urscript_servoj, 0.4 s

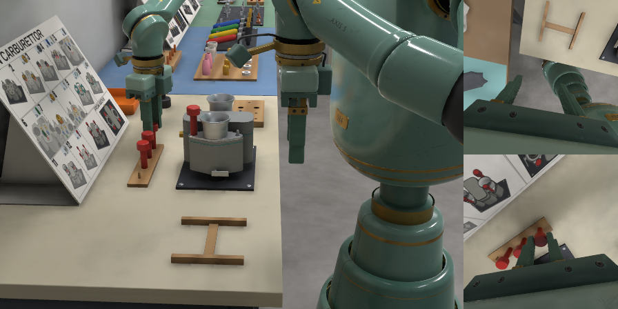R joints 94 39 -113 93 -114 79 -110, 488 -221 62, 0 0 -100, -62 -78 0, 24. L joints 64 60 -56 138 134 -134 105, 325 246 193, 0 0 -100, -28 -96 0, 72. Torso joints 375. Base. Camera 590 1008 529, -20 -89 -40, -98 22 -1
servoj([1.6379, 0.6847, -1.9673, 1.6197, -1.9981, 1.3730, -1.9123]) # right
rq_move(199) # right
servoj([1.1185, 1.0557, -0.9703, 2.4037, 2.3402, -2.3301, 1.8342]) # left
rq_move(89) # left
set_torso([0.375])
set_base([0.000, 0.000, 0.0000])

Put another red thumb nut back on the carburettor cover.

servoj([1.6424, 0.6842, -1.9671, 1.6186, -1.9944, 1.3772, -1.9203]) # right
rq_move(216) # right
